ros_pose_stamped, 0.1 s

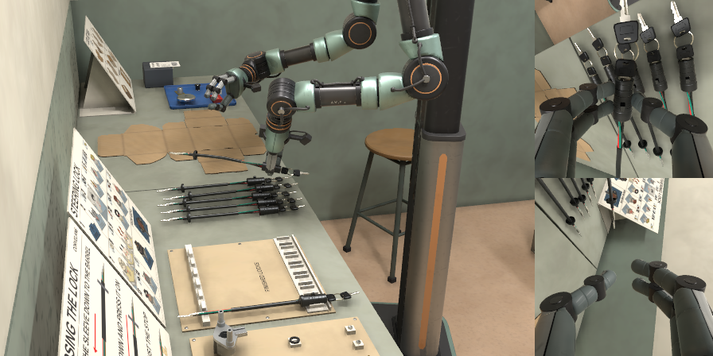R 508 -40 198, 47 86 -20, -1 24 97, 16, tips 0 -17 145, 12 16 147, -12 16 146. L 325 192 105, 13 -42 -90, 11 91 -40, 15, tips 0 16 144, 12 -17 146, -12 -17 146. Base. Camera 212 1824 804, 7 -91 -41, -100 -8 1
right_pose: {position: {x: 0.5078, y: -0.0397, z: 0.1981}, orientation: {x: 0.144, y: 0.763, z: 0.600, w: 0.193}}
right_gripper: {position: 0.0161}
right_thumb: {thumb_x: 0.0000, thumb_y: -0.0170, thumb_z: 0.1453}
right_index: {index_x: 0.0115, index_y: 0.0159, index_z: 0.1467}
right_middle: {middle_x: -0.0115, middle_y: 0.0164, middle_z: 0.1464}
left_pose: {position: {x: 0.3251, y: 0.1919, z: 0.1048}, orientation: {x: 0.042, y: 0.974, z: -0.211, w: 0.075}}
left_gripper: {position: 0.0152}
left_thumb: {thumb_x: 0.0000, thumb_y: 0.0156, thumb_z: 0.1445}
left_index: {index_x: 0.0115, index_y: -0.0166, index_z: 0.1458}
left_middle: {middle_x: -0.0115, middle_y: -0.0169, middle_z: 0.1459}
base: {forward: 0.0000, left: 0.0000, turn_left: 0.000}

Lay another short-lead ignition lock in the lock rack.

right_pose: {position: {x: 0.5074, y: -0.0395, z: 0.1982}, orientation: {x: 0.144, y: 0.763, z: 0.601, w: 0.193}}
right_gripper: {position: 0.0162}
right_thumb: {thumb_x: 0.0000, thumb_y: -0.0168, thumb_z: 0.1453}
right_index: {index_x: 0.0115, index_y: 0.0158, index_z: 0.1467}
right_middle: {middle_x: -0.0115, middle_y: 0.0159, middle_z: 0.1469}
left_pose: {position: {x: 0.3489, y: 0.1523, z: 0.1198}, orientation: {x: 0.105, y: 0.959, z: -0.259, w: 0.056}}
left_gripper: {position: 0.0003}
left_thumb: {thumb_x: 0.0000, thumb_y: -0.0051, thumb_z: 0.1340}
left_index: {index_x: 0.0115, index_y: 0.0013, index_z: 0.1388}
left_middle: {middle_x: -0.0115, middle_y: 0.0005, middle_z: 0.1392}
